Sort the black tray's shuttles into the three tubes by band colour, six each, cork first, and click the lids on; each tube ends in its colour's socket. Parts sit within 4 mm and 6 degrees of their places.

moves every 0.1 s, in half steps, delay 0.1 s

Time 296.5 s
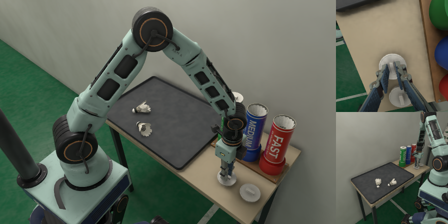C540 R543701395500600500568500573009e488562400

hold
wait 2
R500496500
R500490500
R500480500
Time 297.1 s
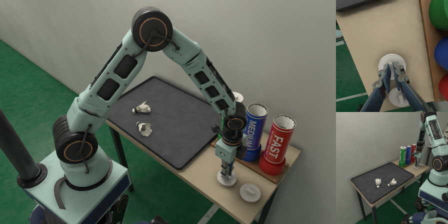C540 R543700395500600500568500573009e488562400

R500470500
R502458500
R502448502
R502436502
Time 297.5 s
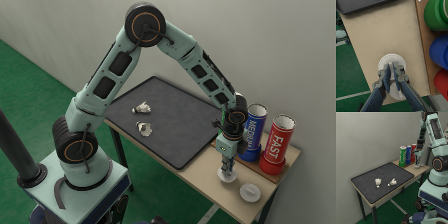C540 R543691395500600500568500573009e483557400

R502428502
R504418504
R505416506
R507412507
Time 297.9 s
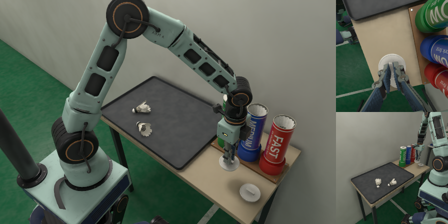C540 R544674396500600500568500573009e474551398

R507412509
R509412511
R513414515
R517414517
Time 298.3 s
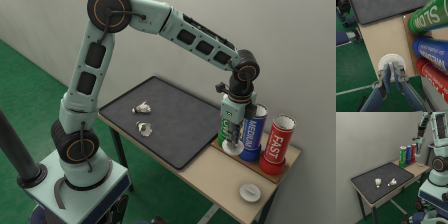C540 R546655398500600500568500573009e467546395

R520414520
R526422526
R531428535
R540442546
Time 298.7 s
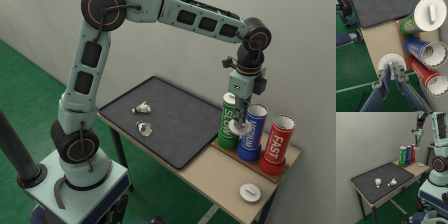C540 R551637404500600500568500573009e466546396

R548456554
R553478557
R554498555
R548514550
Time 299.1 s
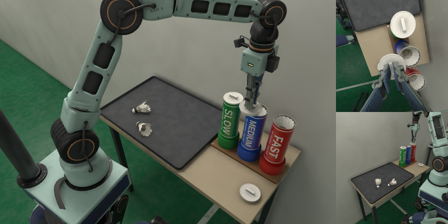C540 R562631415499600499568501573009e476553402

R538522543
R526524528
R517524515
R509518507
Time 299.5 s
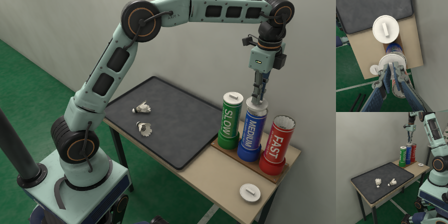C540 R568635422499600499568501573009e482559406

R504512504
hold
R500502500
hold
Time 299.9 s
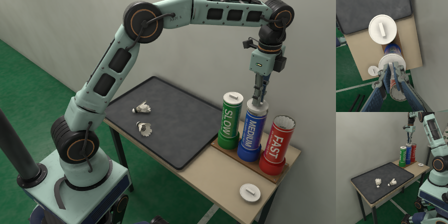C540 R568637422500600500568501573009e483560406

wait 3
R502504500
R502506500
R502508500
R502506500
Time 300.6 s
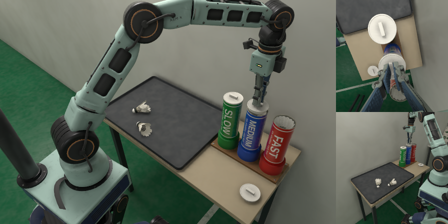C540 R569638422500600500568500573009e483560406

R502506500
R500506500
R498508500
R500508500
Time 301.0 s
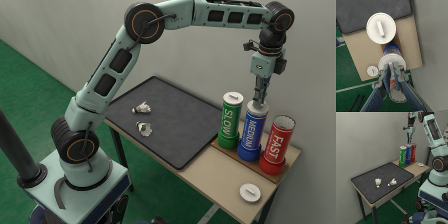C540 R569639422500600500568500573009e483560406

R500506500
R500504500
R500504500
hold
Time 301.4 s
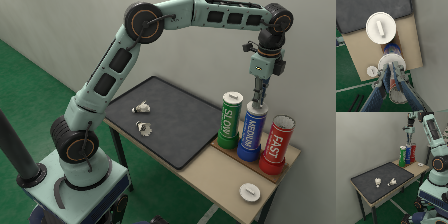C540 R569640422500600500568500573009e483560406

hold
R500504500
R500506500
R500508500
R500510500
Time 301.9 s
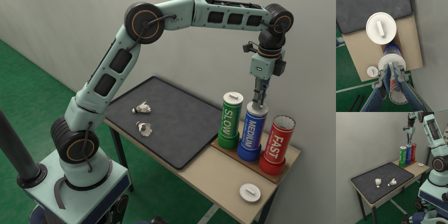C540 R569641422500600500568500573009e483561406

R500510500
R500512500
R500514500
R500516500
R500516500
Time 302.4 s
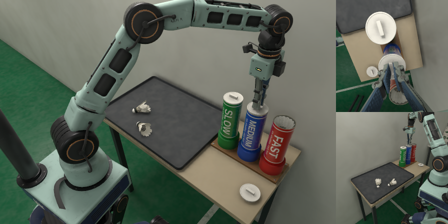C540 R569641422500600500568500573009e483560406

R498516500
R498516500
R500518500
R500518500
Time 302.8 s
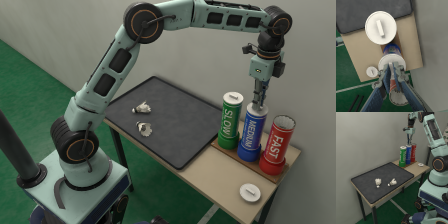C540 R569642422501600500568500573009e483560406

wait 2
R500514500
R500510500
R498504500
R498500500
R500496500
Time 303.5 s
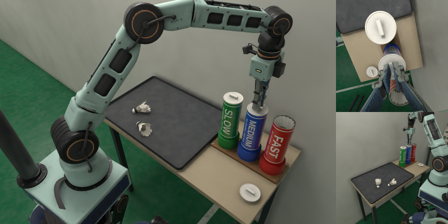C540 R569642422500600500568500573009e483560406

R500494500
R500494500
hold
hold
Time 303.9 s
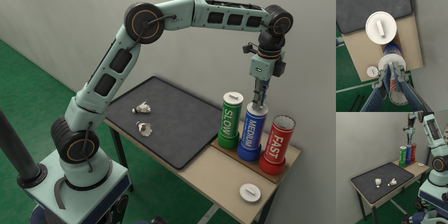C540 R569641422500600500568500573009e483560406

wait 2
R500502500
R500504500
R500504500
R498504500
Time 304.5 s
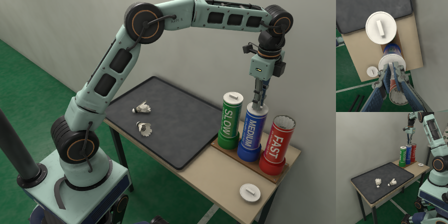C540 R569641422500600500568500573009e483560406

hold
R500502500500500500521
hold
hold
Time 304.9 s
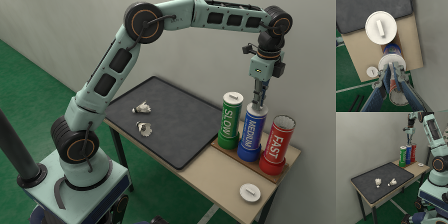C540 R569642422500600500568500573012e483560406

hold
hold
R500500500
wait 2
R500494500
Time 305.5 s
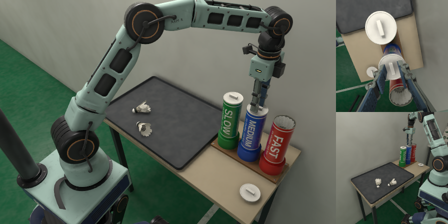C540 R569642422500600500568500573030e483560406

R500488500
R500478498
R498468496
R497460484
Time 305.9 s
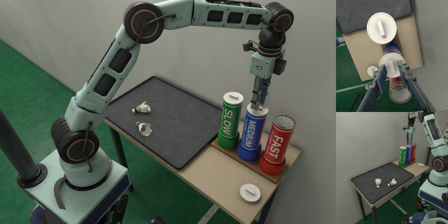C540 R569637422500600500568500573030e483560406

R495460467
R491472445
R486492429
R483516416
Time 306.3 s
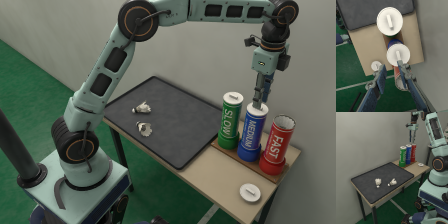C540 R567632411500600500568500573030e480555401

R483536414
R485554418
R488566427
R489576437
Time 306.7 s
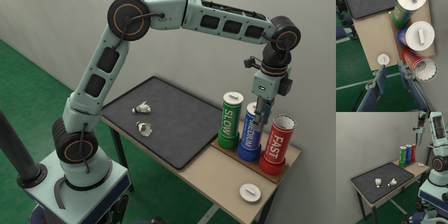C540 R564643393500600500568500573030e478553395

R489582445
R492588453
R493592459
R495596467
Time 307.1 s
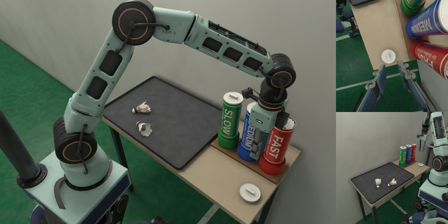C540 R562662383500600500568500573030e483555393

R494594475
R498586482
R497580486
R499568494
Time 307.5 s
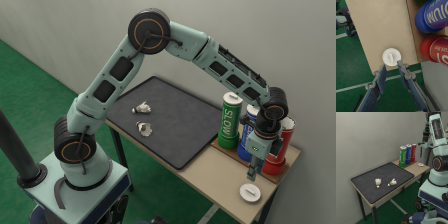C540 R561681378499600500568501573030e490561393

R498560496
R500548498
R498540500
R498534502
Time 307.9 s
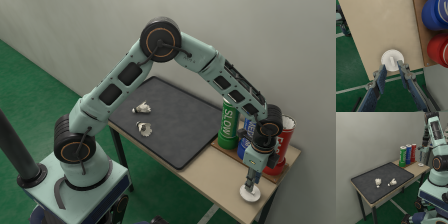C540 R561692378499600500568501573030e495566393

R500532500
R500530500
R500528500
R500522500
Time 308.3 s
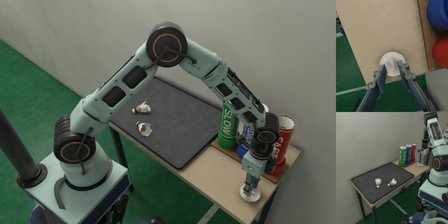C540 R561699378500600500568500573030e498569393

R498516500
hold
hold
hold
R502500500500500500477
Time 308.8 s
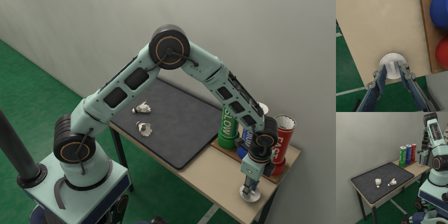C540 R561701378500600500568500573030e498570393

hold
R500500500
hold
hold
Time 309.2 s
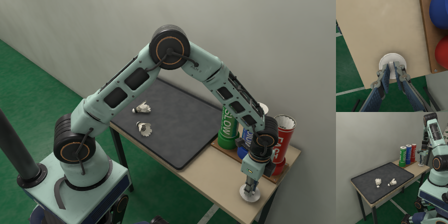C540 R561701378500600500568500573009e498570393

hold
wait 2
R500496500
R500490500
R500480500
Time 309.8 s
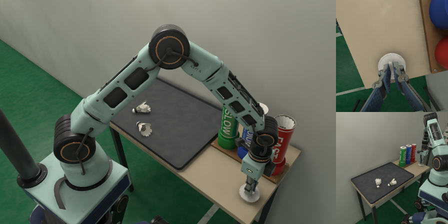C540 R561700378500600500568500573009e498570393

R500470500
R500458500
R500448500
R502438502
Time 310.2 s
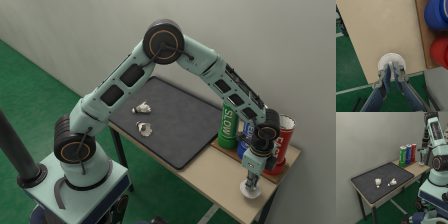C540 R561691378500600500568500573009e494565393

R504428504
R506420504
R506414504
R505414506
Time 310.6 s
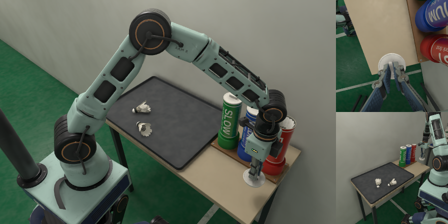C540 R562674379500600500568500573009e487559392

R507412511
R511412511
R513412513
R517412517
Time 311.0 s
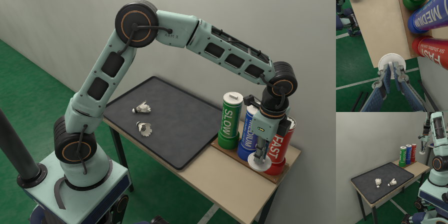C540 R564654381500600500568500573009e482554392

R520418522
R528422526
R533428533
R542440544
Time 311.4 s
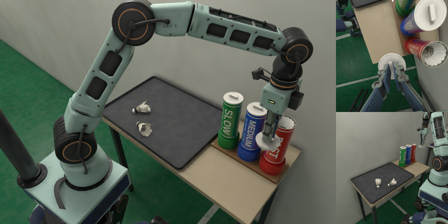C540 R569637387500600500568500573009e482555393

R550454554
R553478557
R554498555
R548514550
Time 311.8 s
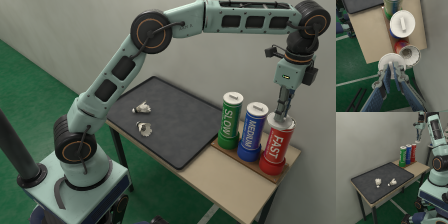C540 R580630398500600499569501573009e492564396

R539524541
R528526528
R517524517
R507520509
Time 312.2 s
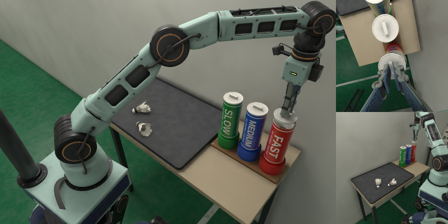C540 R586635405499600499568501573009e499573398

R504514504
hold
hold
hold
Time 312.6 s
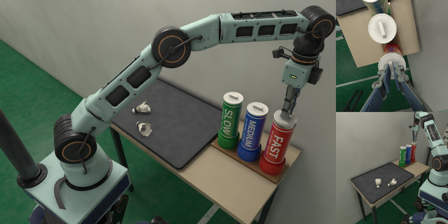C540 R586637406500600500568500573009e499573398

hold
R500504500
R500508500
R500508500
R500508502
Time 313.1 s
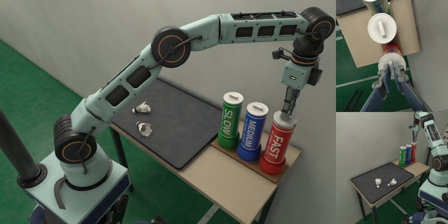C540 R586638406500600500568500573009e499573398

R500508502
R500508500
R500508500
R500510500
